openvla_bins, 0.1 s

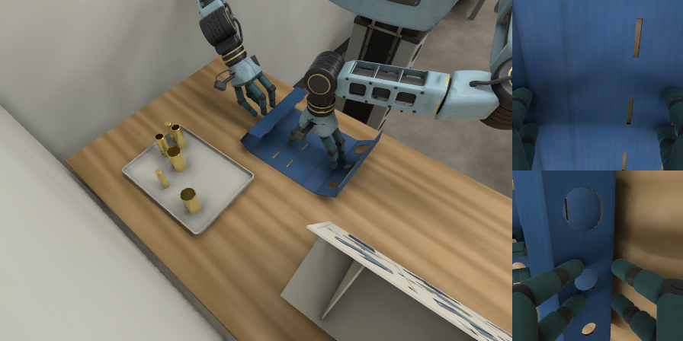R 17 -169 757, 48 76 45, -60 -9 79, 24, tips 19 -20 131, 19 20 131, -19 20 131, -19 -20 131. L 153 -57 728, 9 60 80, -77 -47 43, 112, tips 19 66 131, 19 -66 131, -19 -66 131, -19 66 131. Base. Camera 594, -3 -56 -83

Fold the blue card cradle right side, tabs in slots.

129 131 132 125 132 126 77 128 123 128 128 133 128 128 133 128 128 122 128 128 128 128 128 128 128 255 128 128 128 128 128 128 128 128 128 128 127 128 128 128 128
